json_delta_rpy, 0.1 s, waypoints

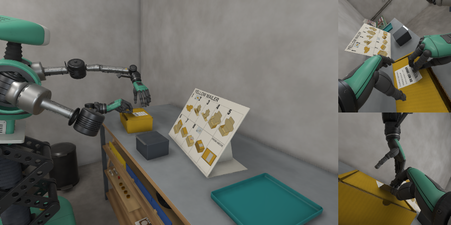R 590 -60 885, 80 -19 -57, 54 -19 82, 0, tips 14 41 123, 24 50 125, 6 53 125, -10 43 56, -22 42 50. L 656 -53 923, 0 -8 -100, -1 100 -8, 96, tips 15 12 123, 21 -106 124, 4 -106 125, -13 -107 121, -28 -104 102. Base. Camera 162 -1105 1224, 54 79 -29, 83 -55 4

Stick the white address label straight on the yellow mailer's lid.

{"right": {"position": {"x": -0.4, "y": -0.7, "z": -0.2}, "rotation": {"roll": 0.1, "pitch": 0.0, "yaw": 0.7}, "thumb": {"thumb_x": 1.7, "thumb_y": 13.2, "thumb_z": -5.0}, "index": {"index_x": -2.6, "index_y": -8.3, "index_z": -3.5}, "middle": {"middle_x": -0.6, "middle_y": -6.2, "middle_z": -3.0}, "ring": {"ring_x": -0.1, "ring_y": 0.2, "ring_z": -0.1}, "little": {"little_x": 0.7, "little_y": -0.8, "little_z": 0.7}}, "left": {"position": {"x": -5.0, "y": -15.1, "z": -28.2}, "rotation": {"roll": 0.5, "pitch": -0.2, "yaw": -0.1}, "thumb": {"thumb_x": 0.0, "thumb_y": 0.4, "thumb_z": -0.2}, "index": {"index_x": -0.1, "index_y": -0.3, "index_z": 0.2}, "middle": {"middle_x": 0.1, "middle_y": -0.2, "middle_z": 0.0}, "ring": {"ring_x": 0.1, "ring_y": -0.2, "ring_z": -0.1}, "little": {"little_x": 0.0, "little_y": -0.8, "little_z": -0.5}}, "base": {"forward": 0.0, "left": 0.4, "turn_left": 0.0}}
